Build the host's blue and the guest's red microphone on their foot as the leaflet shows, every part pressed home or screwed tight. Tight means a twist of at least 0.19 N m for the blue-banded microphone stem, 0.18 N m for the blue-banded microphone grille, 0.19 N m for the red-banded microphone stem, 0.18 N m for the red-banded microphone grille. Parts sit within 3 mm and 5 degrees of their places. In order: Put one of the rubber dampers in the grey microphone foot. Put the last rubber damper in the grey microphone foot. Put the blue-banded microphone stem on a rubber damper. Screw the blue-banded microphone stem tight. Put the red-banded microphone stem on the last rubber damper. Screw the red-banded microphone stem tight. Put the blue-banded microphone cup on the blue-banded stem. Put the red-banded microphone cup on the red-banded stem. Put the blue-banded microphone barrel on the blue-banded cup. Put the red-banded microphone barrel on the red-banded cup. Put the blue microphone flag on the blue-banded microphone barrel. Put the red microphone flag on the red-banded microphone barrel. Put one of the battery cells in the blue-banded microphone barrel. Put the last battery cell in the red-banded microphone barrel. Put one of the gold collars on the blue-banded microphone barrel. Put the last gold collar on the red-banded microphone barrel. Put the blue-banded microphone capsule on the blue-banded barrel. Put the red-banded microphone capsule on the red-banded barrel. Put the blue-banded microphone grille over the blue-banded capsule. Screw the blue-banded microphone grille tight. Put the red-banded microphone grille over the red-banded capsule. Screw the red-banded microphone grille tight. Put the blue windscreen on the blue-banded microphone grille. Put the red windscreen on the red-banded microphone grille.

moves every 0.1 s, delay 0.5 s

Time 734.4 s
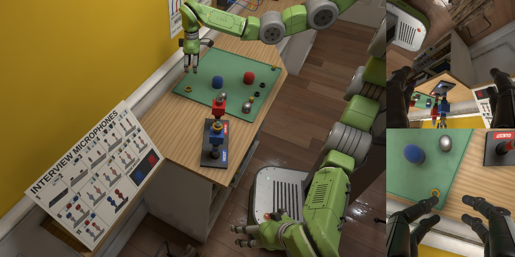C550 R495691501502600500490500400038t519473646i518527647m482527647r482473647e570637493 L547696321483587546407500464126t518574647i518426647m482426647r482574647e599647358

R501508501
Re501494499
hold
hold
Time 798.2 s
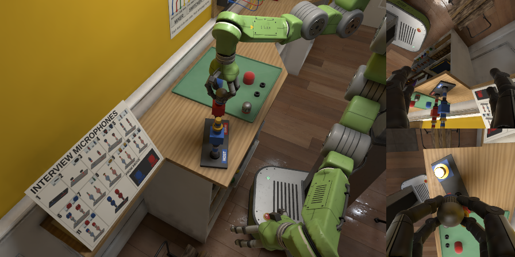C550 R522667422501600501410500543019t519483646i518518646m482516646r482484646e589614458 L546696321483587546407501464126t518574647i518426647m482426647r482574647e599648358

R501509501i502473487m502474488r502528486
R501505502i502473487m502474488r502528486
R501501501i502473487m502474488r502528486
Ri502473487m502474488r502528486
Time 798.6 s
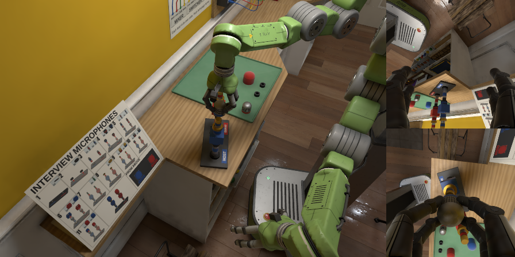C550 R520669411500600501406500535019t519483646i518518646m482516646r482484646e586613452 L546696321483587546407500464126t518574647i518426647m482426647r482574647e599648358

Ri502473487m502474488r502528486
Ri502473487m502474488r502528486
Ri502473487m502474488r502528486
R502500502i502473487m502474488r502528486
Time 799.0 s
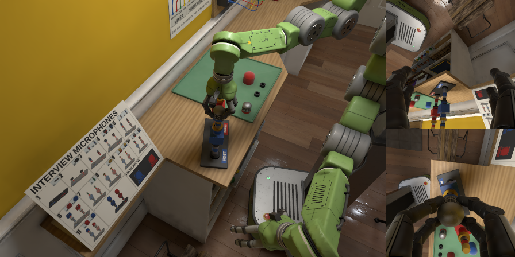C550 R520673411500600500406500535019t519483646i518518646m482516646r482484646e586616453 L546696321483587546407500464126t518574647i518426647m482426647r482574647e599648358

R502502502i502473487m502474488r502528486
R502502501i502473487m503474488r502528486
R502502501i503473487m503474488r503528486
Ri503473487m503474488r503528486
R502501501i503473487m503474488r503528486
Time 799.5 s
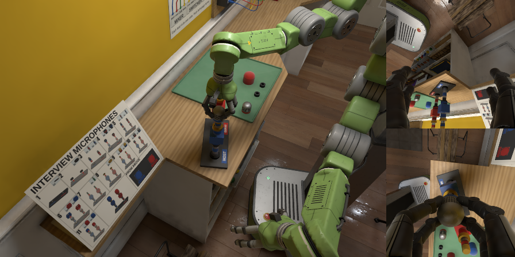C550 R520673411500600500407500535019t519483646i518518646m482516646r482484646e586616453 L546696321483587546407500464126t518574647i518426647m482426647r482574647e599648358

R501501501i503473487m503474488r503528486
R501501501i503473487m503474488r503528486
R501501501i503473487m503474488r503528486
R502502501i503473487m503474488r503528486
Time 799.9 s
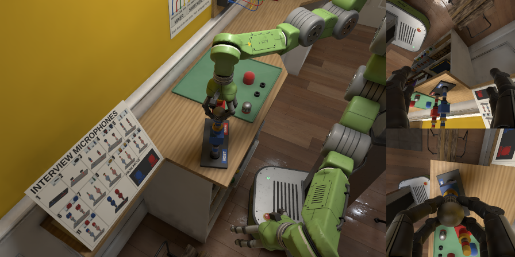C550 R520674411500600500407500536019t519483646i518518646m482516646r482484646e586617453 L546696321483587546407500464126t518574647i518426647m482426647r482574647e599648358

R502502501i503473487m503474488r503528486
R502502501i503473487m503474488r503528486
R501503501i503473487m503474488r503528486
R501504501i503473487m503474488r503528486
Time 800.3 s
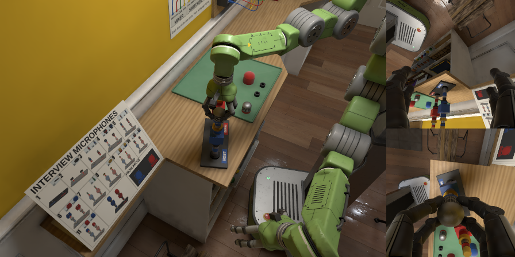C550 R520675411500600500407500536019t519483646i518518646m482516646r482484646e586618453 L546696321483587546407500464126t518574647i518426647m482426647r482574647e599648358

R502505501i503473487m503474488r503528486
R502505501i503473487m503474488r503528486
R501505501i503473487m503474488r503528486
R501504501i503473487m503474488r503528486
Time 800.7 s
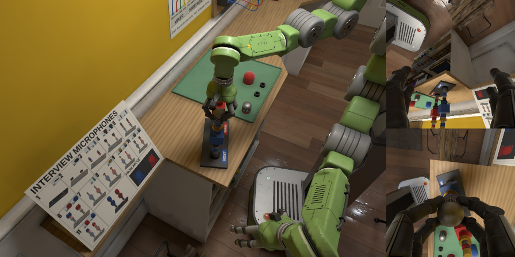C550 R520676411500600500406500535019t519483646i518518646m482516646r482484646e586618453 L546696321483587546407500464126t518574647i518426647m482426647r482574647e599648358

R501503501i503473487m503474488r503528486
R502503501i503473487m503474488r503528486
R502502501i503473487m503474488r503528486
R501502501i503473487m503474488r503528486
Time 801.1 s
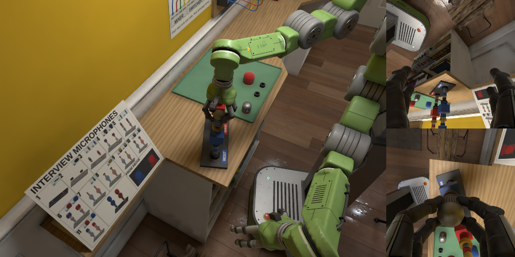C550 R520679411500600500407500536019t519483646i518518646m482516646r482484646e586620453 L546696321483587546407500464126t518574647i518426647m482426647r482574647e599648358

R501501501i503473487m503474488r503528486
Ri503473487m504474488r503528486
R502500501i504473487m504474488r504528486
R502501501i504473487m504475488r504528486
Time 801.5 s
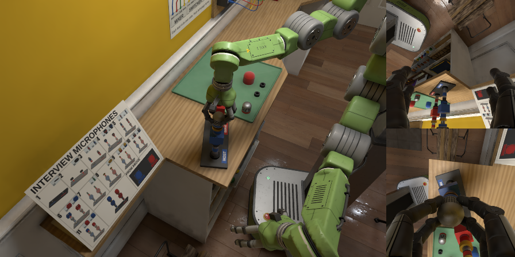C550 R520680411500600500407500536019t519483646i518518646m482516646r482484646e586620453 L546696321483587546407500464126t518574647i518426647m482426647r482574647e599648358

R501501501i504473487m504475488r504528486
R501501501i504473487m504475488r504528486
R501501501t498518492i504473487m504475488r504528486
Ri504473487m504475488r504528486
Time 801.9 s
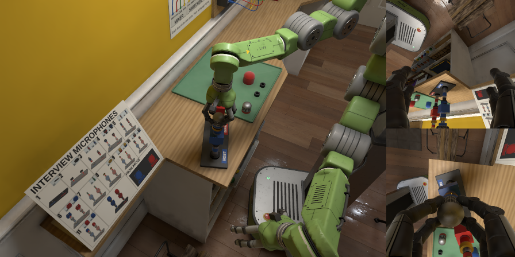C550 R520681411500600500407500536019t519483646i518518646m482516646r482484646e586621453 L546696321483587546407500464126t518574647i518426647m482426647r482574647e599648358

R501501501i504473487m504475488r504528486
Ri504473487m504475488r504528486
R501501500i504473487m504475488r504528486
R501502500i504473487m504475488r504528486
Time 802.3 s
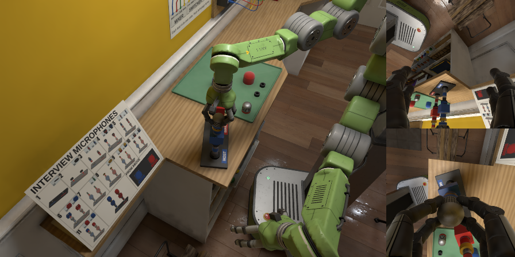C550 R520682411500600500407500536019t519483646i518518646m482516646r482484646e586621453 L546696321483587546407500464126t518574647i518426647m482426647r482574647e599648358

R501499501i504473487m504475488r504528486
Ri504473487m504475488r504528486
Ri504473487m504475488r504528486
Ri504473487m504475489r504528486
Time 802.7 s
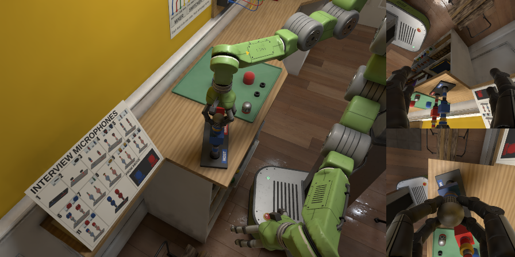C550 R520682411500600500407500536019t519483646i518517646m482516646r482484646e586621453 L547696321483587546407500464126t518574647i518426647m482426647r482574647e599648358

Ri504473487m504475489r504528486
Ri504473486m504475488r504528486
Ri504473487m504474488r504528486
R501500500500503500500i504473487m504475488r504528486
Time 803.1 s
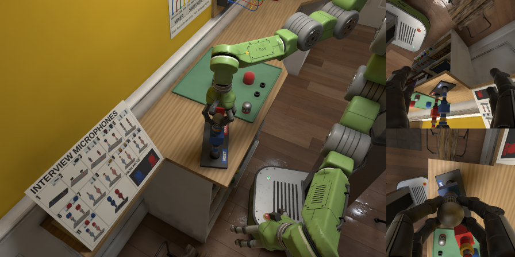C550 R520682411500600500407500536019t519483646i518518646m482516646r482484646e586621453 L546696321483587546407500464126t518574647i518426647m482426647r482574647e599648358

R501501500500507500500i504473487m504475488r504528486
R501501501500511500500i504473487m504475488r504528486
R501501501500516500500i504473487m504474488r504528486
R501501500500522500500i504473487m504475488r504528486
R501501500500526500500i504473487m504475488r504528486
R501501501500527500500i504473487m505474488r504528486
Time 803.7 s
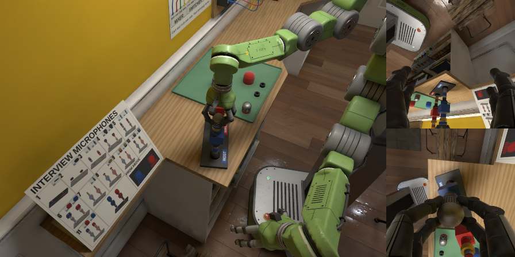C550 R520682411500600500408500540019t519483646i518517646m482516646r482484646e586621453 L547696321483587546407500464126t518574647i518426647m482426647r482574647e599648358

R501501501500528501500i504473487m505474488r504528486
R501501501500529501500i504473487m505475488r504528486
R501501501500529500500i504473487m505475488r505528486
R501501501500528500500i505473486m505475488r505528486
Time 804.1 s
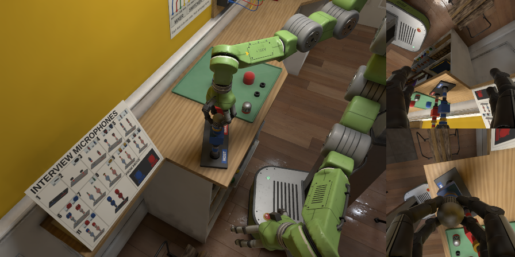C550 R520682411500600500425500566019t519483646i518517646m482516646r482484646e586623453 L547696321483587546407500464126t518574647i518426647m482426647r482574647e599648358

R501501501500528500500i505473486m505474488r505528486
R501501501500528500500i505473486m505474488r505528486
R501501501500528500500i505473487m505475488r505528486
R501501501500529500500i505473487m505475488r505528486
